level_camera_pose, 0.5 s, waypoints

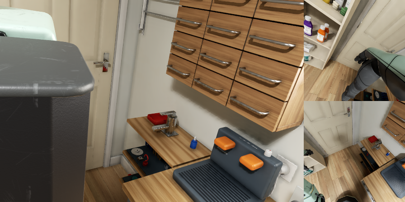R -515 418 846, 0 100 0, -38 0 93, 115, tips 19 -13 148, 27 125 149, 5 126 150, -16 126 145. Base. Camera 701, 6 38 92, 99 -16 0
R371605461500600500462500593115t500500500i500500500m500500500r500500500 B500500500

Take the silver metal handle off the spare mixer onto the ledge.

R371605462500600500462500593115 B630495455
